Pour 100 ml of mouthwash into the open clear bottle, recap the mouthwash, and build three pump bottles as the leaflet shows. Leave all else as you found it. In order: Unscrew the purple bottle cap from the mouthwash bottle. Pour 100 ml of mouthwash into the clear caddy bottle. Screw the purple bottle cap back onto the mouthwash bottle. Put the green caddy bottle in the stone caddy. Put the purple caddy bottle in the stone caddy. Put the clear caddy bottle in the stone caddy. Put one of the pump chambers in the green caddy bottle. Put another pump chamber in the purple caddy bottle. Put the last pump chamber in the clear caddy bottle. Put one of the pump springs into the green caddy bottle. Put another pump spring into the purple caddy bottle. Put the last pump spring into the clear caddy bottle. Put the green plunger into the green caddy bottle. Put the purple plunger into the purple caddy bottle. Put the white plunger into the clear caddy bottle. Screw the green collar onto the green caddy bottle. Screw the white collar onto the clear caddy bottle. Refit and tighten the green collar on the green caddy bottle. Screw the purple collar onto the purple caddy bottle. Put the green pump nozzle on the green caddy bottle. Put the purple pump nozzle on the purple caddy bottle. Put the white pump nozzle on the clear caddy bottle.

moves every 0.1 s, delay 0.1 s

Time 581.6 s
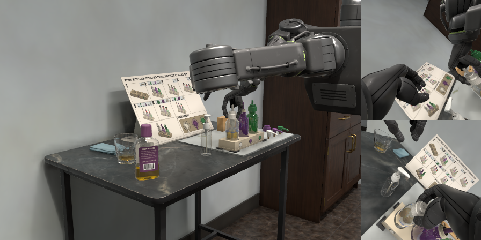C512 R547565589500600500418499558025t508521604i521558605m504559605r492536547l481535543e610490630 L521542571492577564509564424015t513474605i517447605m504447606r489447602l477445592e518512452

Rt505527490i497486496m501487495
Rt504525491i497487496m501488496
Rt504525492
Rt504524493i498488497m500489497
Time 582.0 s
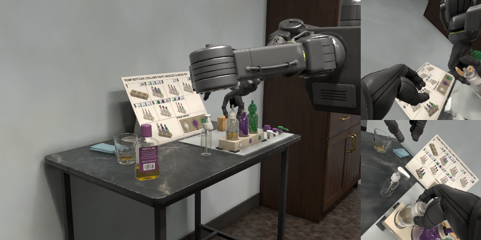C512 R547565589500600500418499558025t508521604i520558605m506559605r492536547l481535543e610490630 L521542571492577564509564424015t513474605i517447605m504447606r489447602l477445592e518512452

Rt504523493
Ri498489497m500490497
Rt504522493
Rt503521494
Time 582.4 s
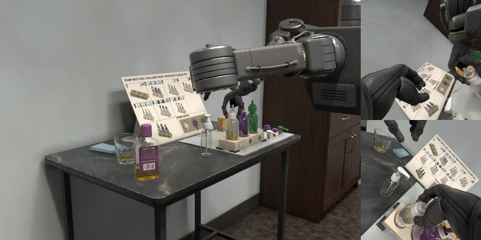C512 R548564589500600500418499558025t508521604i521558605m506560605r492536547l481535543e610490630 L521542571492577564509564424015t513474605i517447605m504447606r489447602l477445592e518512452

Rt503522493
Rt504524492i498488496m500489496
hold
Rt504526491i497487496m500488496
